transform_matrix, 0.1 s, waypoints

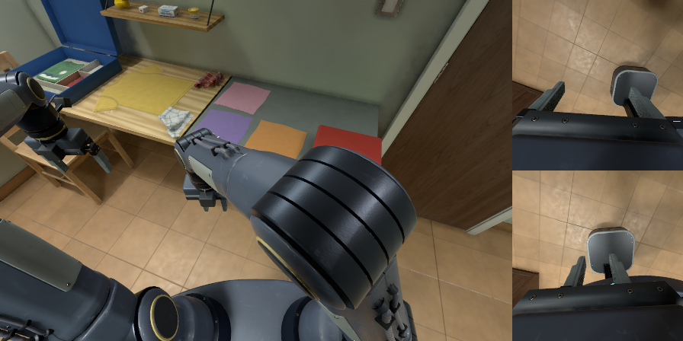R 340 113 1003, 1 -1 -100, 1 -100 1, 40. L 418 462 1072, 0 0 -100, 0 -100 0, 110. Base. Head 0 52. Camera 47 5 1536, 62 0 -79, 0 -100 0
right matrix: 1.000 0.005 0.005 0.340 0.005 -1.000 -0.006 0.113 0.005 0.006 -1.000 1.003; gripper: 0.040
left matrix: 1.000 0.001 -0.003 0.418 0.001 -1.000 -0.003 0.462 -0.003 0.003 -1.000 1.072; gripper: 0.110
base: 0.000 0.000 0.000
head: 0.000 0.907

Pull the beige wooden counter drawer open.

right matrix: 1.000 0.007 0.004 0.340 0.007 -1.000 -0.014 0.112 0.004 0.014 -1.000 1.003
left matrix: 1.000 0.000 -0.001 0.418 0.000 -1.000 -0.001 0.460 -0.001 0.001 -1.000 1.073
base: 0.001 0.076 -0.096
head: -0.001 0.907
